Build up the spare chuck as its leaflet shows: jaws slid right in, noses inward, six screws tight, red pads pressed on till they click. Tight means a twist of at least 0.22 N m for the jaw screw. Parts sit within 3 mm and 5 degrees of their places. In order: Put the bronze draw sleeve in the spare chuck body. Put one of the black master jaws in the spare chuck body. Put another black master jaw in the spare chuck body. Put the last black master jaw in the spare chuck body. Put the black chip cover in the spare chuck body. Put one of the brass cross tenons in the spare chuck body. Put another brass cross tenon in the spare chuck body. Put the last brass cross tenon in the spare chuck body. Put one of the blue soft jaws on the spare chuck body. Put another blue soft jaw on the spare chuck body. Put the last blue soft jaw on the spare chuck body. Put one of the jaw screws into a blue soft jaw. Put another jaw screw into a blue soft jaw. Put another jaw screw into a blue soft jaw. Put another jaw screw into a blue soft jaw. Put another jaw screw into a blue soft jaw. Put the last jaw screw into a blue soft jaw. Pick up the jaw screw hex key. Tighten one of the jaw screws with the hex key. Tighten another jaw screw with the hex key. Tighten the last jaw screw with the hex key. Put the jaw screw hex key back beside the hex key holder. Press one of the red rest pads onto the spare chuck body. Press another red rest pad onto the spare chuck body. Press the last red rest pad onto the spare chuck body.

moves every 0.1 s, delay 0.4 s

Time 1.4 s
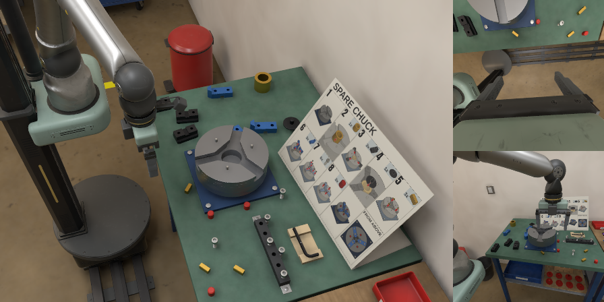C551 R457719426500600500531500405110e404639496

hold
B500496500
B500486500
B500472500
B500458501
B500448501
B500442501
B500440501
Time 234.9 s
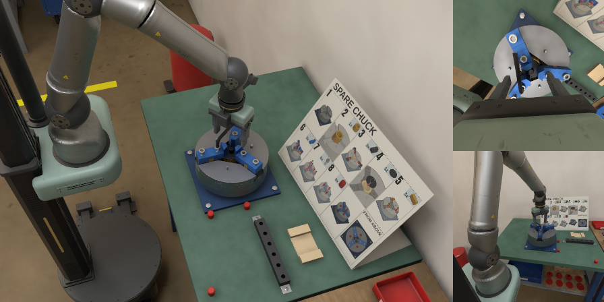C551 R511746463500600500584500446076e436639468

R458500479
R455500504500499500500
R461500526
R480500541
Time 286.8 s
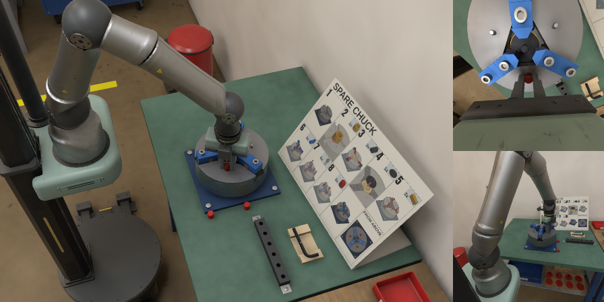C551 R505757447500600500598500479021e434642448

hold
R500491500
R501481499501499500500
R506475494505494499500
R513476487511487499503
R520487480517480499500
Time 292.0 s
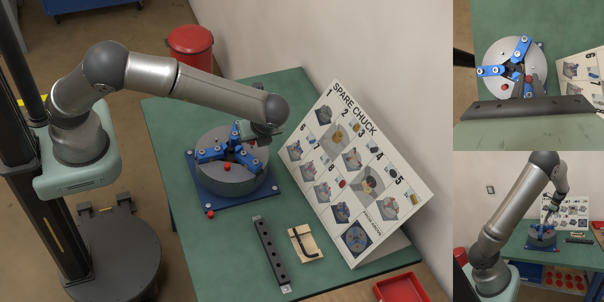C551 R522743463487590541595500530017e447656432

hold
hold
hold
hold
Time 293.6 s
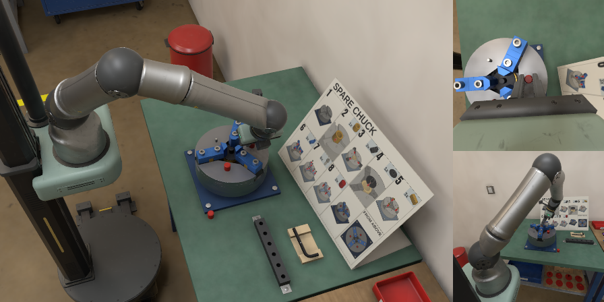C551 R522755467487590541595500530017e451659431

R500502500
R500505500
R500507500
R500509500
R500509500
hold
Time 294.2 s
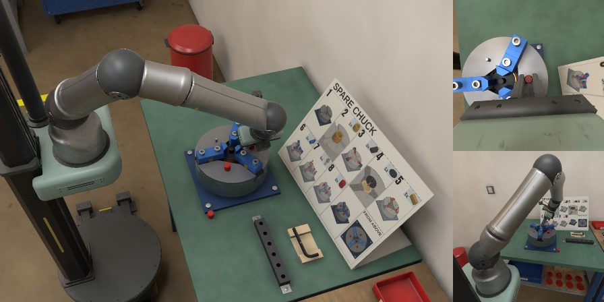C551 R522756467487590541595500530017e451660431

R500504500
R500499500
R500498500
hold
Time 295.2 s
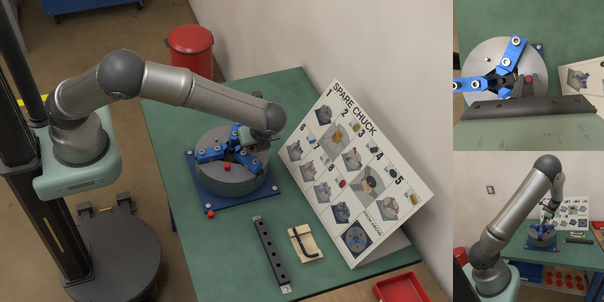C551 R522756467487590541595500530017e451660431

hold
hold
hold
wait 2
R500492500
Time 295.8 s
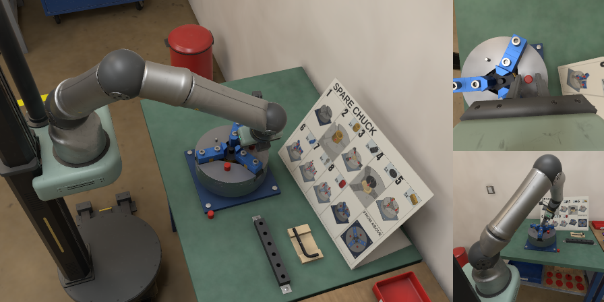C551 R522756467487590541595500530029e451660431

R500481500
R498468498499500500500
R496460493498500500500
R487467481495500498500
R479481468491499497500
R474500459489499497500
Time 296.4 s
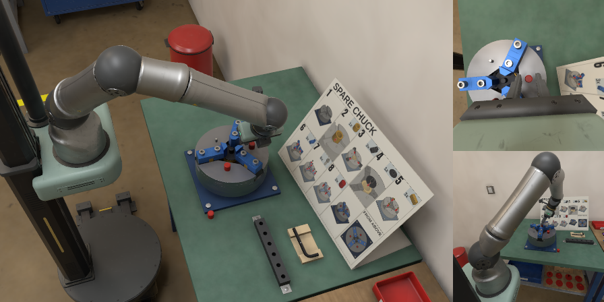C551 R522750467487590541595500530029e450658432

R473517456488500496503
R472526454487500496500
R471527454487500496500
R473528457488500496500
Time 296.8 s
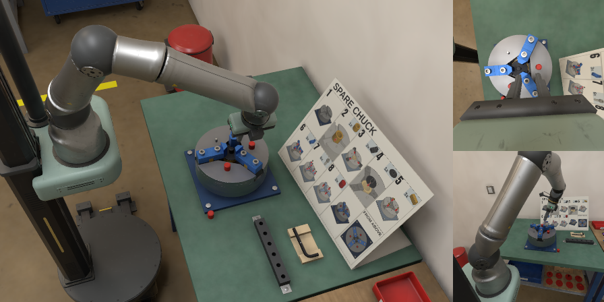C551 R515739456490594532595500531029e440649436

R475531460489500497500
R481536468491500498500
R486539476493500498500
R491539485495500498500
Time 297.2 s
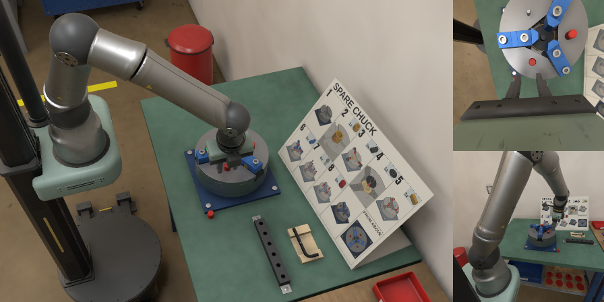C551 R501752434497599512595499530032e429643438

R495536493497500499500
R498527497
R499516499
R500507500
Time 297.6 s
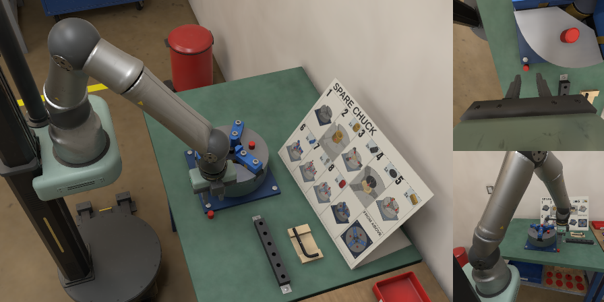C551 R495768423500600501595500531032e431646434

hold
hold
hold
hold
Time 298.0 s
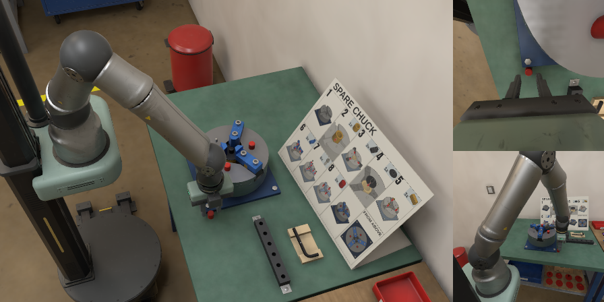C551 R494776423500600500595500531032e435649432

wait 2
R500506500
R500512501
R500514501
R500512501
R500507500
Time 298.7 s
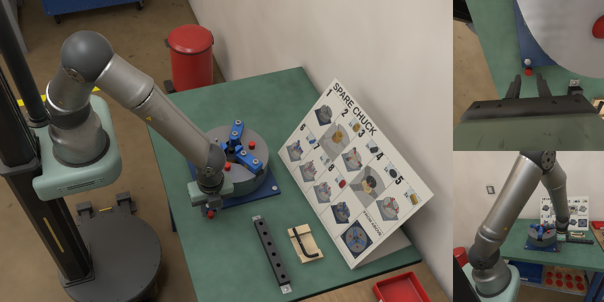C551 R494777423500600500595500531032e436650431

hold
hold
R500500500500500500468
hold
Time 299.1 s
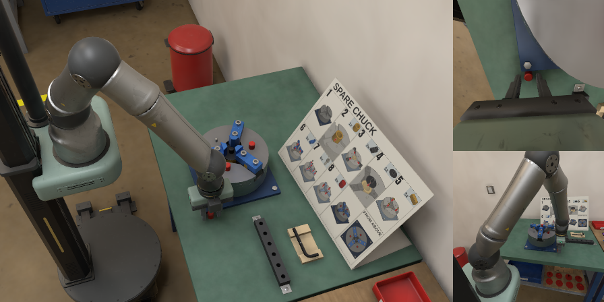C551 R494782423500600500595500531032e439652430

hold
hold
hold
hold
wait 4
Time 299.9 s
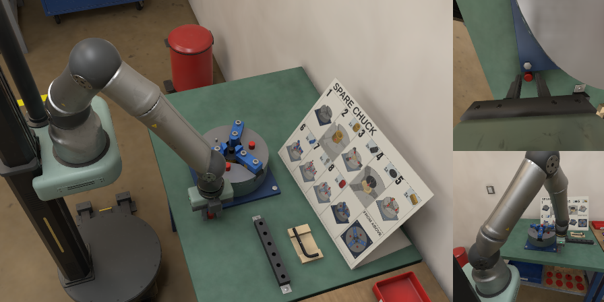C551 R494782423500600500595500531017e439652430

R500492500
R500481500
R500465501
R500452503
R501446511
R502447523
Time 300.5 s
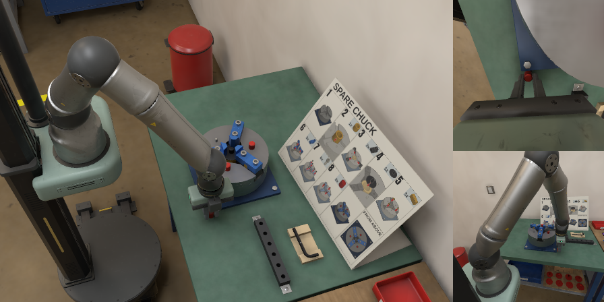C551 R494778423500600500595500531017e437650431

R502458538
R502470550
R503479557
R504484559
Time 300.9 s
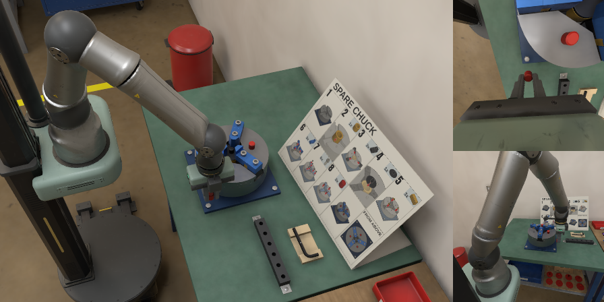C551 R495756428500600500595500530017e425641442

R504489556
R503495550e501499510
R502509539
R501522526
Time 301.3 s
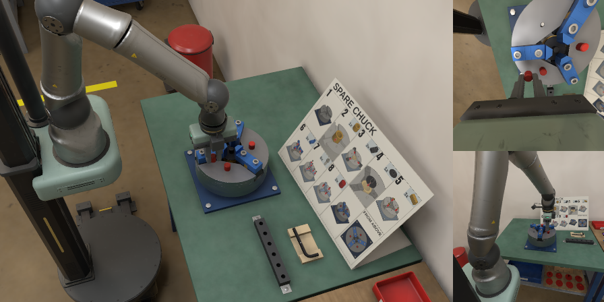C551 R496745452500600499595500531017e421636456

R501523514
R501516505
R500509500
hold
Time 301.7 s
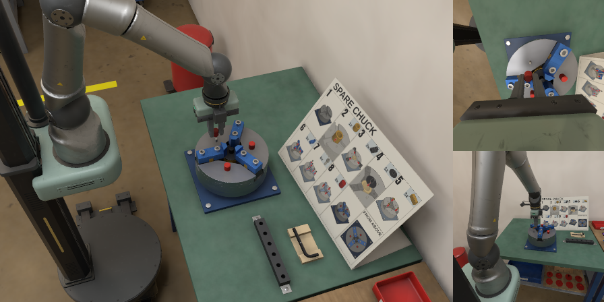C551 R497749469500600500595500530017e425637457

hold
hold
hold
hold
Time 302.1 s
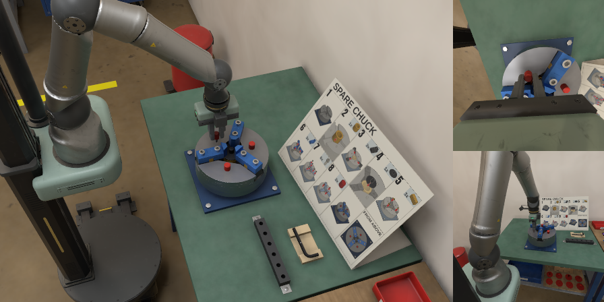C551 R497753471500600500595500531017e428638456

hold
R500501500
R500503500
R501505500
R501506500
R500506500
R500506500
R500505500
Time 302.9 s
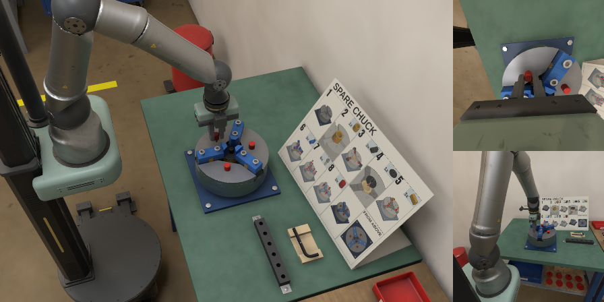C551 R497754471500600500595500530017e429638455

hold
hold
R500503500
R500505500
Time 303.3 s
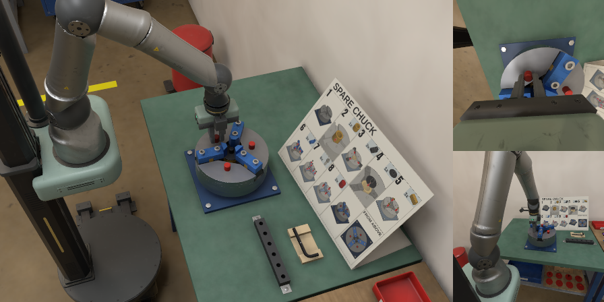C551 R497757471500600500595500531017e430639455

R500507500
R500510500
hold
R500508500
R500502500
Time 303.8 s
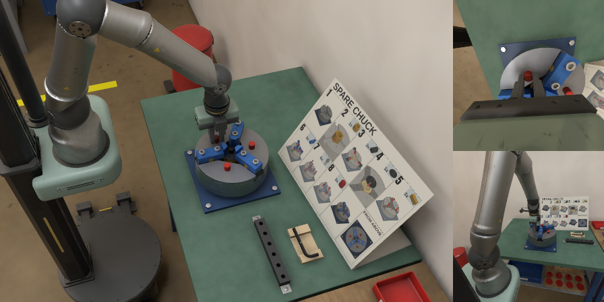C551 R497757471500600500595500531017e431639455

R500498500
R500497500
hold
hold
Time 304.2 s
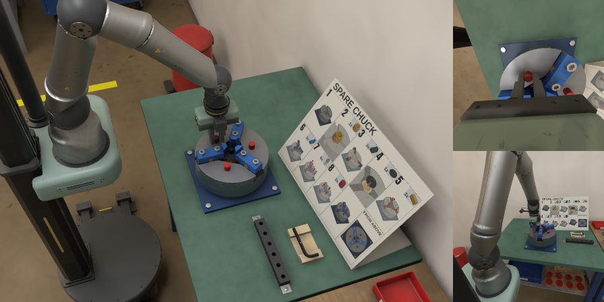C551 R497758471500600500595500531017e432640454

R500500500
hold
hold
hold
R500500500500500500511
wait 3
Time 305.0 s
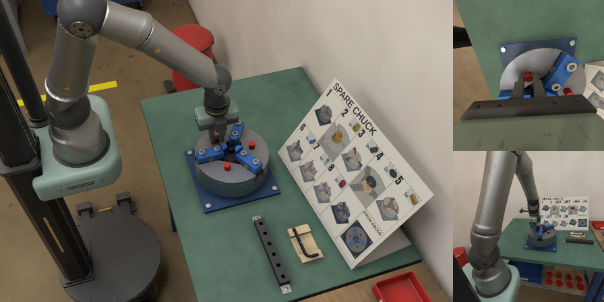C551 R497758471500600500595500531017e431639455

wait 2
R500491500
R500480500500500500504
R502465498
R506454496500500500513
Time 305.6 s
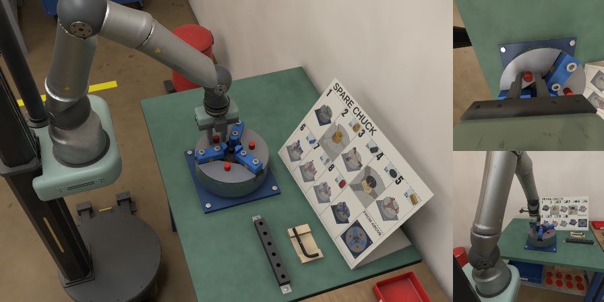C551 R497758471500600500595500531028e431639455

R512449493
R517448491500500500511
R518454489
R515463490500500501504
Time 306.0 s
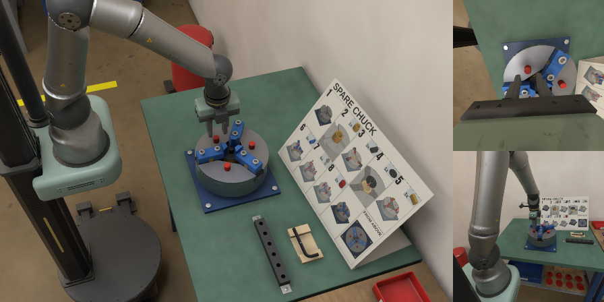C551 R499743470500600500595500531045e423636459

R511475492
R508485495
hold
R501499500
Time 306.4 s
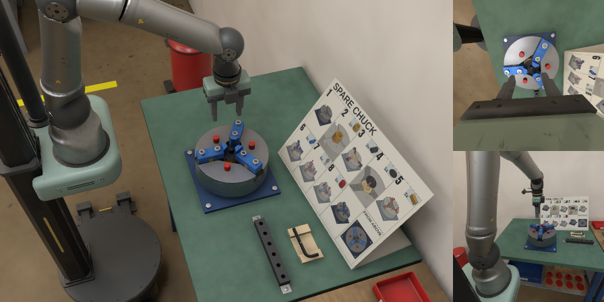C551 R505725466501600500595500531060e420635461

R500500500
hold
hold
hold
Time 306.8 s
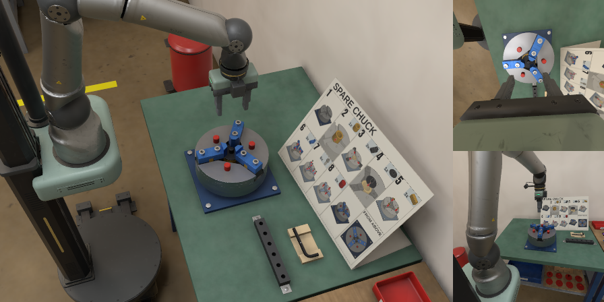C551 R507719464500600500595500531060e421635460

hold
hold
hold
hold
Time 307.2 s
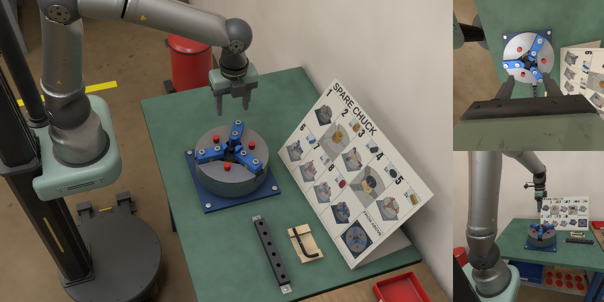C551 R507719464500600500595500531060e421635460

hold
hold
hold
hold
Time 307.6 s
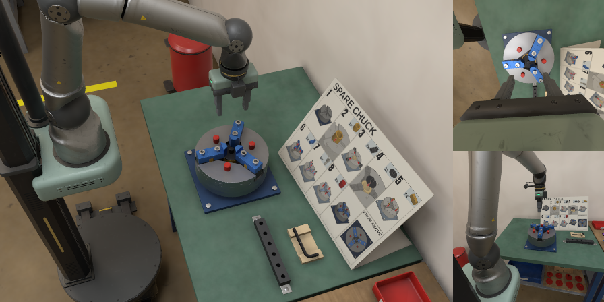C551 R507719464500600500595500531060e421635460

done
